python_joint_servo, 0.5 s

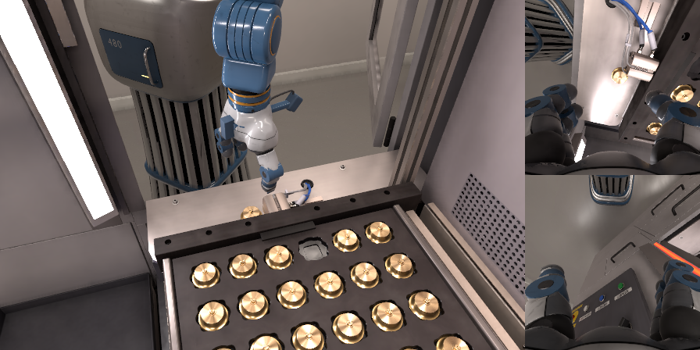R joints -31 38 -1 95 -20 58 -48, 446 33 404, 0 0 -100, 0 100 0, 115, tips 0 -72 116, 15 70 117, -15 70 117. L joints 56 44 21 90 -42 44 -129, 401 495 195, -2 -4 -100, 45 89 -5, 81, tips 0 53 116, 15 -51 117, -15 -51 118. Torso joints 430. Camera 790 748 596, -63 -37 -68, -49 87 -2
right.servo_j([-0.537, 0.666, -0.016, 1.666, -0.345, 1.018, -0.834])
right.gripper.move(0.115)
right.move_thumb(0.000, -0.072, 0.116)
right.move_index(0.015, 0.070, 0.117)
right.move_middle(-0.015, 0.070, 0.117)
left.servo_j([0.980, 0.773, 0.370, 1.567, -0.740, 0.775, -2.245])
left.gripper.move(0.081)
left.move_thumb(0.000, 0.053, 0.116)
left.move_index(0.015, -0.051, 0.117)
left.move_middle(-0.015, -0.051, 0.118)
torso.move(0.430)

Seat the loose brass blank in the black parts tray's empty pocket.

left.servo_j([0.977, 0.788, 0.372, 1.629, -0.816, 0.734, -2.349])
left.move_thumb(0.000, 0.052, 0.116)
